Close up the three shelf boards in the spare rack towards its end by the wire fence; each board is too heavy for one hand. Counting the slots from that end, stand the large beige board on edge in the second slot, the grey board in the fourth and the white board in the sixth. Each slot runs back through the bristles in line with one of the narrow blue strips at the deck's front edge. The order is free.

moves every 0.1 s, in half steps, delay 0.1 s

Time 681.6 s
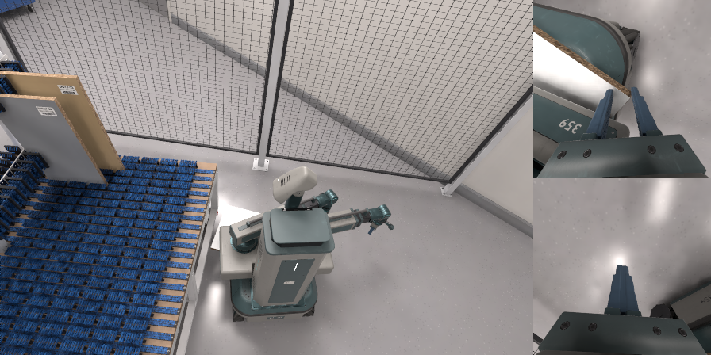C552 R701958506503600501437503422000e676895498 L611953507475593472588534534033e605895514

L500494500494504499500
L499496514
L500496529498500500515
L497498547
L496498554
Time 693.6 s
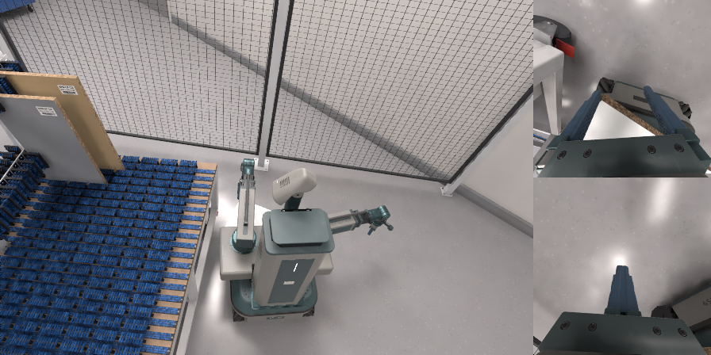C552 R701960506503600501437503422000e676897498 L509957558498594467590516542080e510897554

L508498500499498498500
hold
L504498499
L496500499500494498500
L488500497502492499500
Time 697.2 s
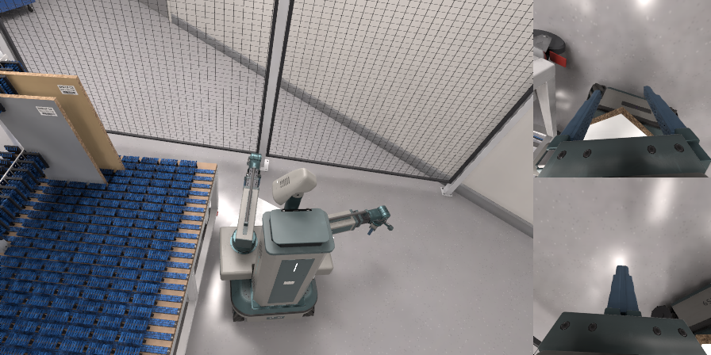C552 R701960506503600501437503422000e676897498 L513957572496595468585520549079e512897569

L481498502500464508500
L496498491499464506500
L498498489499464504500
L496498489497462503500
L496496489497462505500
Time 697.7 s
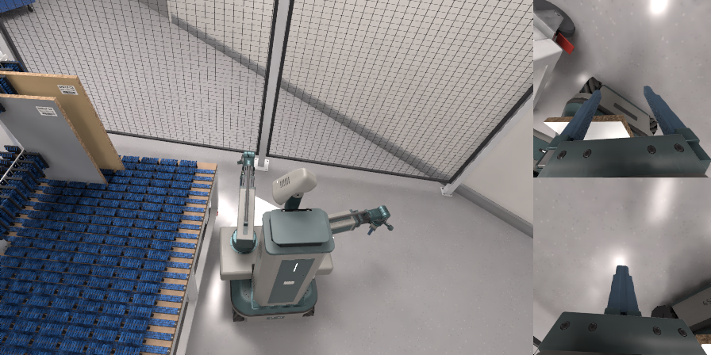C552 R701960506503600501437503422000e676897498 L509956573501594467563525573079e507897569

L496496491497464505500
L498496491497464505500
L498496491497464505500
L496496491497464505500
L496496491495464505500
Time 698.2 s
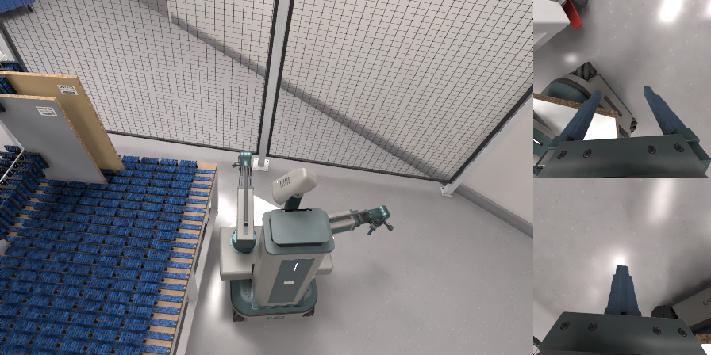C552 R701960506503600501437503422000e676897498 L508956570508593465534530589079e503897567

L498496491495464505500
L498496491495464505500
L498496491493464504500
L498494491493464504500
L497496493493464504500
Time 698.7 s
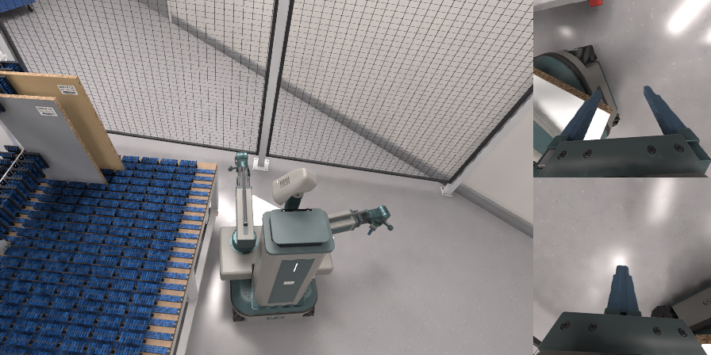C552 R701960506503600501437503422000e676897498 L507955568515592464502536593079e499897566

L496496491493464504500
L496496491492464506500
L498494491490466506500
L499494494490466506500
L497494493491464504500
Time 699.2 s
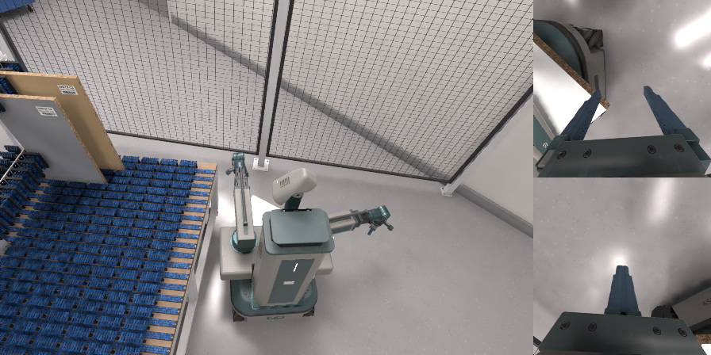C552 R701960506503600501437503422000e676897498 L507954566522590464471542586079e495897564

L498494491491464504500
L498494491490466506500
L502494490490466506500
L516496483492470508500
L531500472493472511500
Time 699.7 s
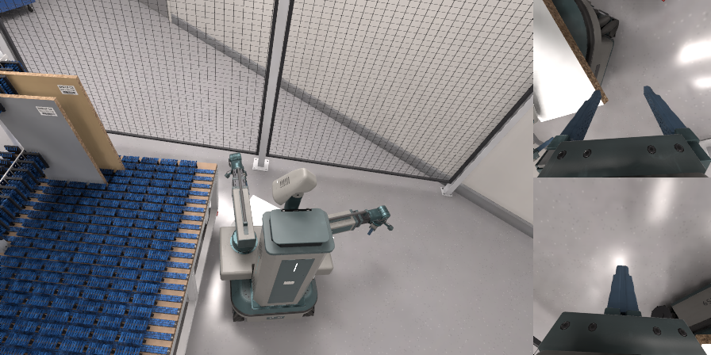C552 R701960506503600501437503422000e676897498 L507953564529589464443546568079e493897561

L541500466493474511500
L543500465493474511500
L541500466493474511500
L539500466496476509500
L535502471499484506500
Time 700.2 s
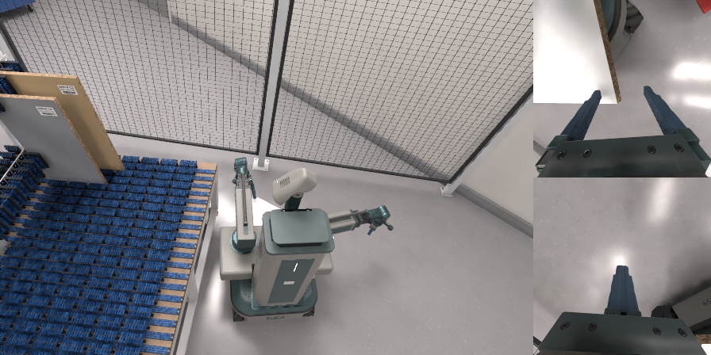C552 R701960506503600501437503422000e676897498 L517953555528590465424543550079e502897551

L534502477501494504500
L529502482
L522502487503500503500
L512502493
hold
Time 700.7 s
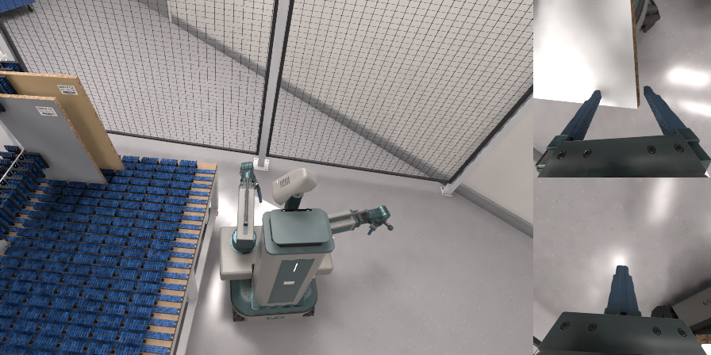C552 R701960506503600501437503422000e676897498 L525954550526591468420539547079e508897545

hold
L503500497
L506500493500498500500
L508500492
L509500496
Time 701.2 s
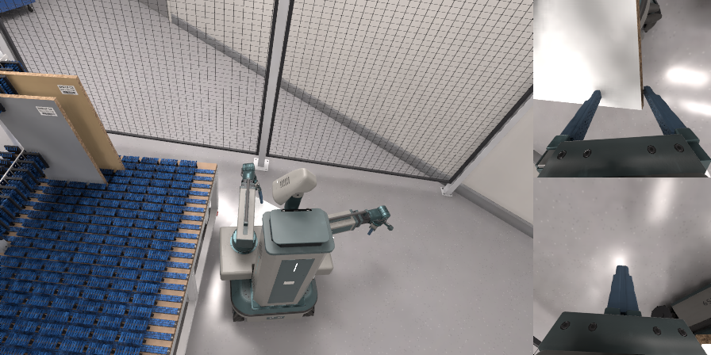C552 R701960506503600501437503422000e676897498 L526955549526591469420538546080e509897544

L516498500500502498500
L524498503501504496500
L527496508
L528496511499504496500
L538496515501508496500
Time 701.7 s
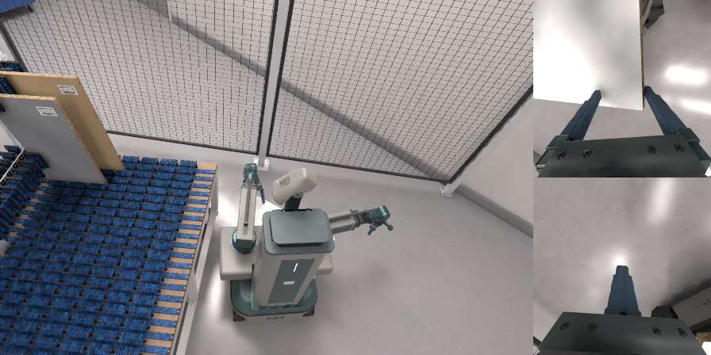C552 R701960506503600501437503422000e676897498 L530955551525592469420538547080e513897546

L547496517501508494500
L553496518501508494500
L553496518501508494500
L553496518501510494500
L551496518501510494500
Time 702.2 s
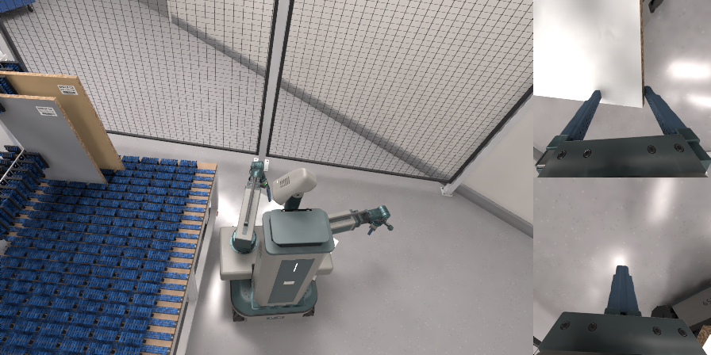C552 R701960506503600501437503422000e676897498 L541955556525592469425539553080e522897551

L554498517501508494500
L550496514501508494500
L535496508
hold
hold
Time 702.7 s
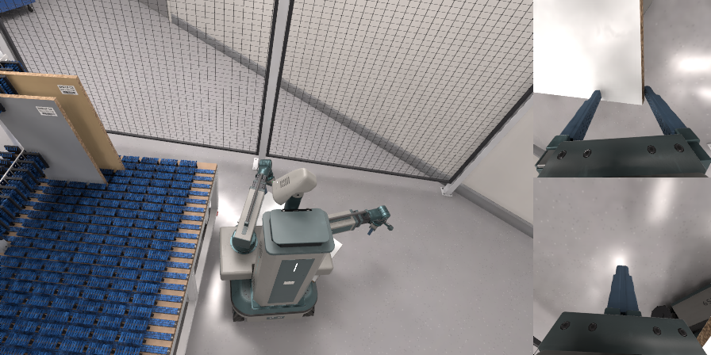C552 R701960506503600501437503422000e676897498 L551955559525591468429540558080e529897555

hold
L496496501
L489496504499498496500
L482496496499498496500
L485496486499498496500
L493498486
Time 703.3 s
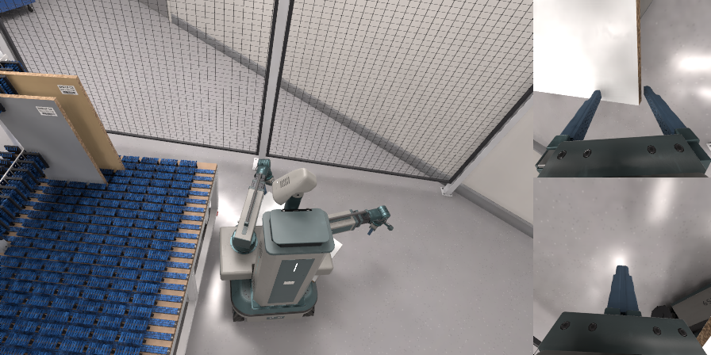C552 R701960506503600501437503422000e676897498 L548954559528591468430542557079e525897554

L500498492500500498500
L503500497
L504500499
L512500503500502500500
L519498505500504500500
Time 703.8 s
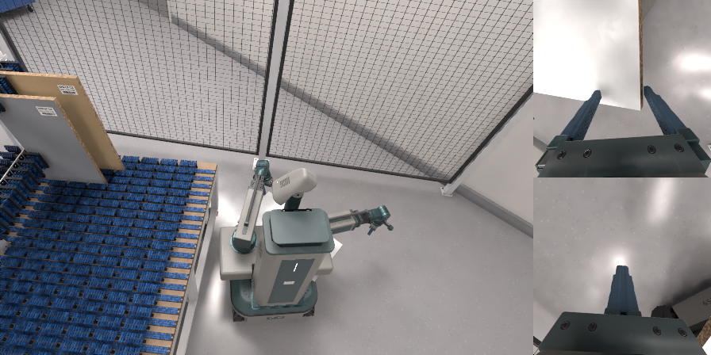C552 R701960506503600501437503422000e676897498 L549954557529591469430542558079e526897553

L525498508500504498500
L531498507501504496500
L539496507501506496500
L547496509501510496500
L553496510501510496500
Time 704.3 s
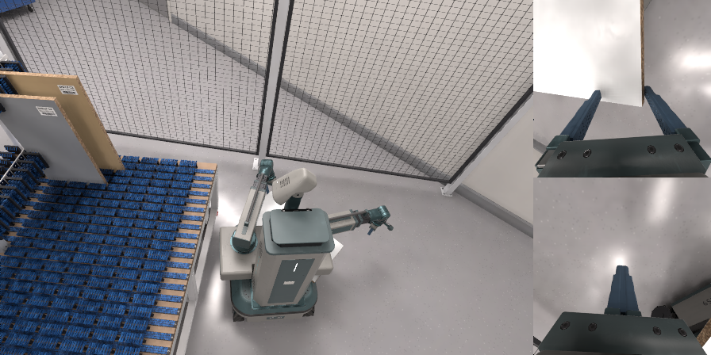C552 R701960506503600501437503422000e676897498 L556954560527591468432541561080e533897556

L555496511501510496500
L555496509501510496500
L555496509501510496500
L554496508501510496500
L556496507501510496500
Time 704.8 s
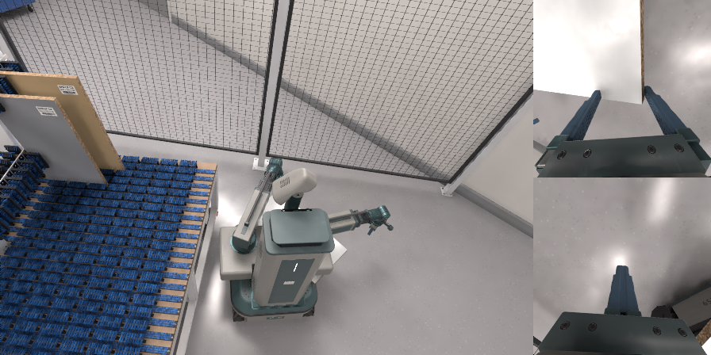C552 R701960506503600501437503422000e676897498 L569954563526591467438542567080e545897561

L554496504501508496500
L556496505499508496500
L557496503499510496500
L553496502501510496500
L535496500501506496500
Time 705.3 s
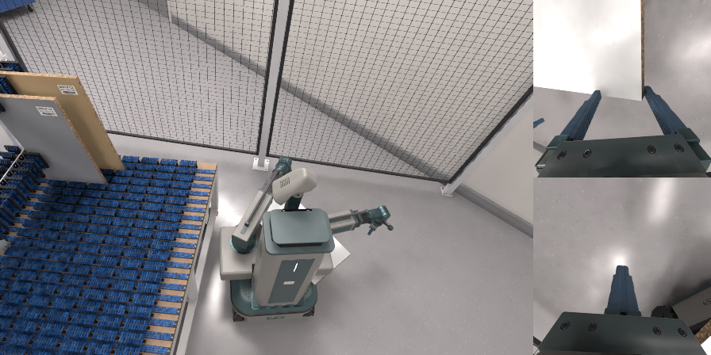C552 R701960506503600501437503422000e676897498 L582954565525591466444542571080e557897565

L515496497
hold
hold
L496498501500500498500
L489498504500498500500
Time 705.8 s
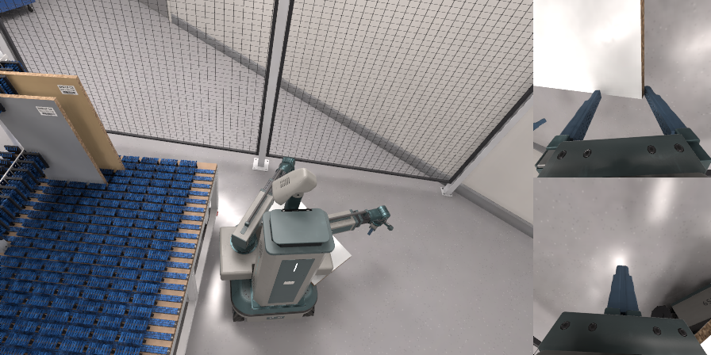C552 R701960506503600501437503422000e676897498 L585954566525591467445542573079e558897565

L479500495502498500500
L475502482
L482500481502500500500
L494500488
hold
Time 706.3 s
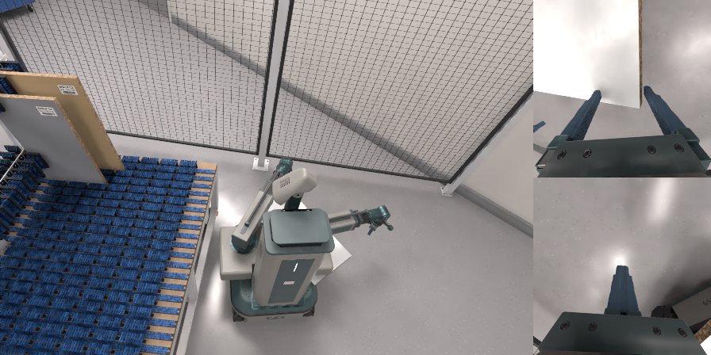C552 R701960506503600501437503422000e676897498 L581955563524592468444540573079e554897561

L505498497
L513498499500502500500
L520498501500504500500
L528498502500506500500
L533496499499506498500
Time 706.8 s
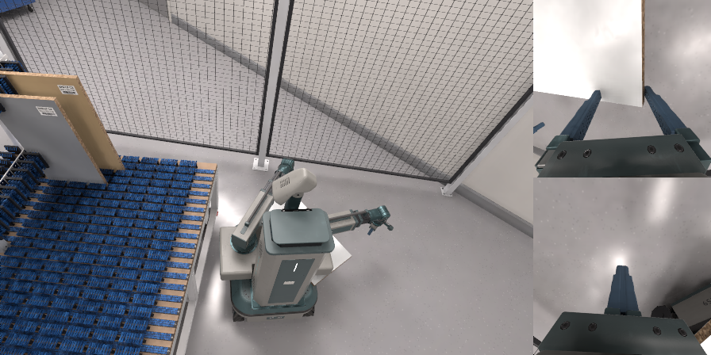C552 R701960506503600501437503422000e676897498 L584955563523592468445539574080e558897562

L541496499499508498500
L549496499499510498500
L556496499499510498500
L554496498499510498500
L546498496500508498500
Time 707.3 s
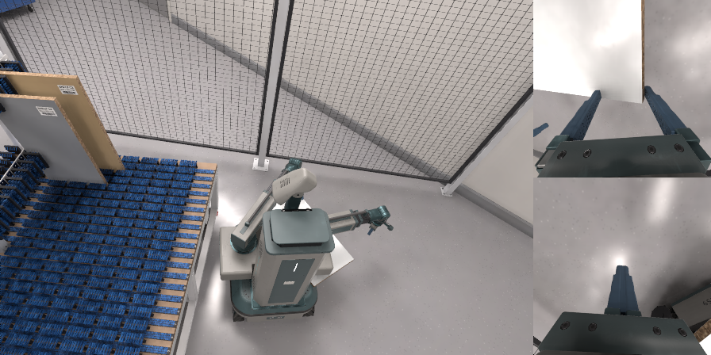C552 R701960506503600501437503422000e676897498 L595955564521592466451540578080e569897565

L534498496500506498500
L522496495499504498500
L509496496
hold
hold
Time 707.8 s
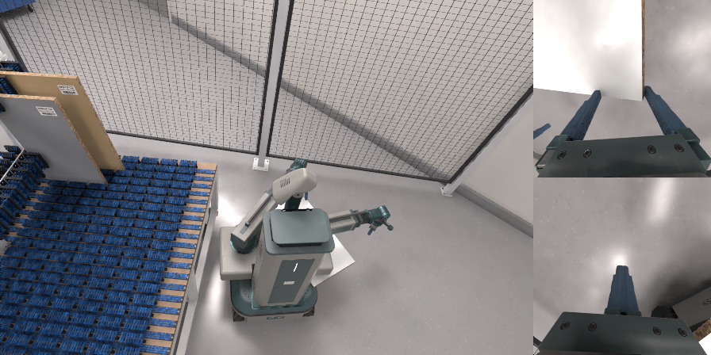C552 R701960506503600501437503422000e676897498 L600955564520592466453539579080e573897565

L499496498
L497496497499498498500
L507498497500500500500
L519498496500502500500
L528498496498504500500
L528496494499506498500
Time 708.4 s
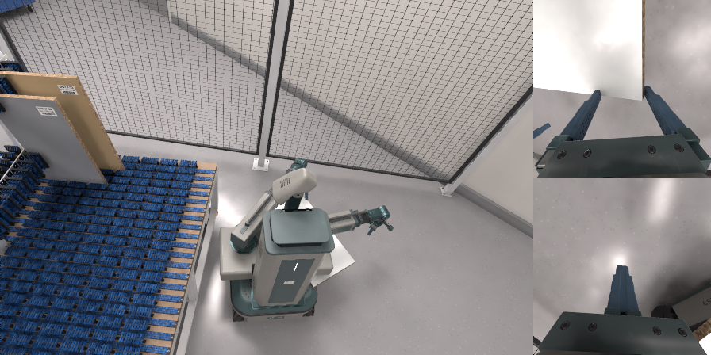C552 R701960506503600501437503422000e676897498 L601955564519592466453539579080e576897565

L517496498
L503494503497502497500
L491492510495500497500
L486492515495500497500
L489494512
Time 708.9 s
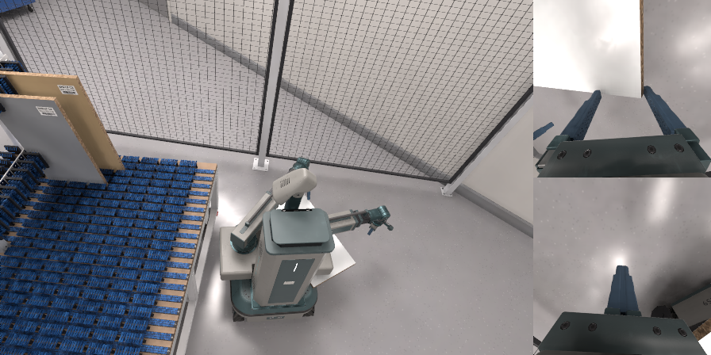C552 R701960506503600501437503422000e676897498 L603954566520591463455542579079e576897569

hold
L498498500
hold
R500498500500500500540 L495498503
R500498500500500500540 L479496522497498497500
R498498500500500500540 L459492542495498497500
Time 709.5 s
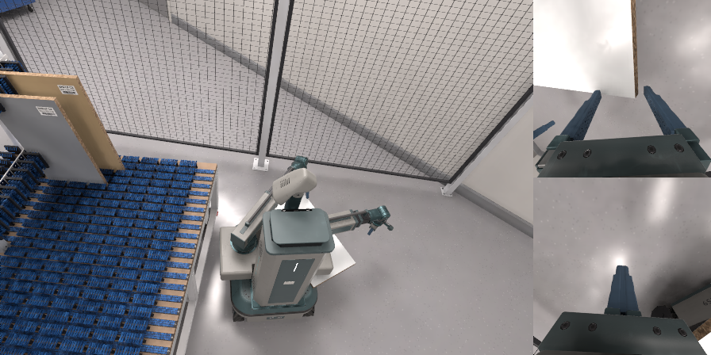C552 R702960506503600501437503422000e676897498 L601954567521590462456543579079e574897571

R498496500500500500540 L445492559495500497500
R500496500500500500540 L440494564496498499500
R500496498500500500540 L446496547495488505500
R500496498500500500540 L458496521493476511500
R500496500500500500532 L466498506493470513500
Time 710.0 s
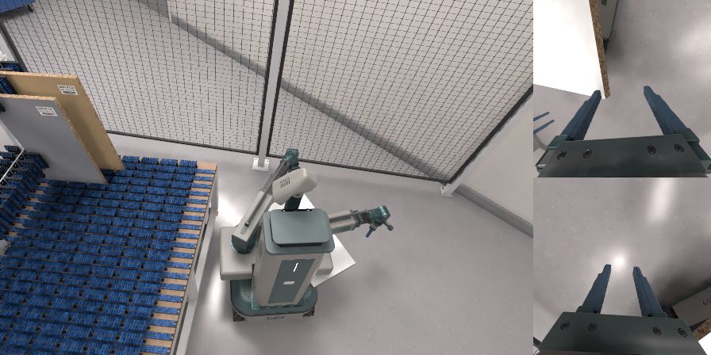C552 R701960506503600501437502422055e676897498 L588953580523588459451547573079e562897584

L467498503492468515500
L465498502492468515500
L464498504492470515500
L467498503492470515500
L467498503493470513500
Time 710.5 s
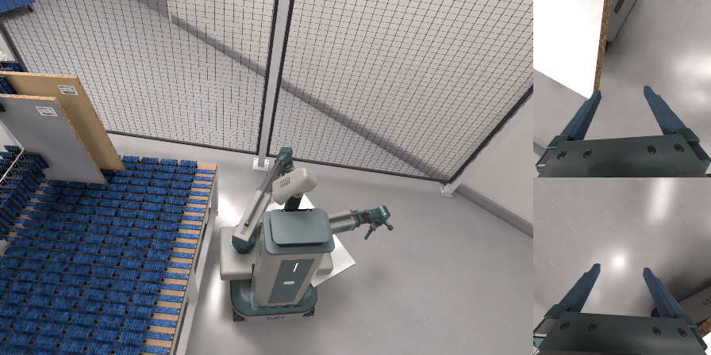C552 R701960506503600501437502422080e676897498 L579953582523589460427543553079e555897584

L465498502493470513500
L465498502492468515500
L465496500491468514500
L467496499492470515500
L468500497494470515500
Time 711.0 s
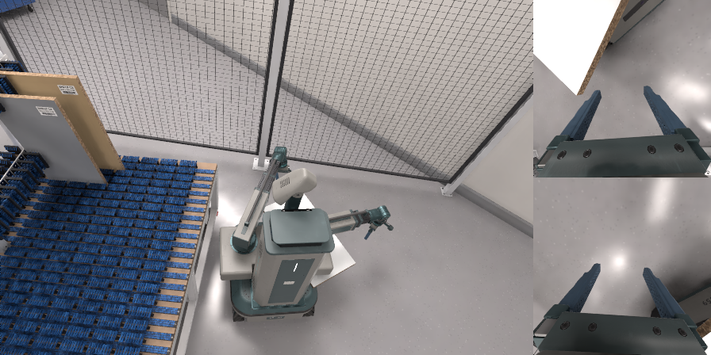C552 R702960506503600501437502422080e676897498 L570953582523588459410536526079e547897584

L468502495496470518500
L471504493496472518500
R497498505 L473504494496472518500
R485498540501504504500 L471504493496470518500
R470498575502510509500 L469502491498470518500
